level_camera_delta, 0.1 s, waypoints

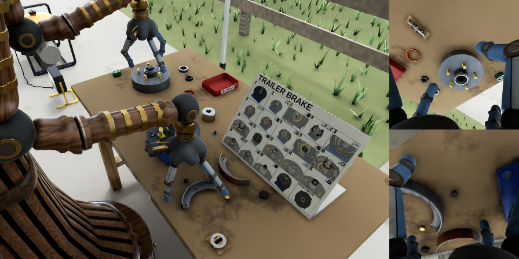R -25 763 630, 0 100 0, 55 0 83, 186, tips 0 -102 182, 146 0 157, 0 104 181, -146 0 158. L -203 599 1125, 1 100 0, -81 0 -59, 113, tips 0 66 179, 146 0 158, 0 -66 179, -144 0 159. Base. Camera 797, 0 66 75, 100 0 0

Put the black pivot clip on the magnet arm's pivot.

R500500500500499500509t500494498i499500500m500505498r500500500 L500500500500500500499t500500500i500500500m500500500r498500498 B500500500
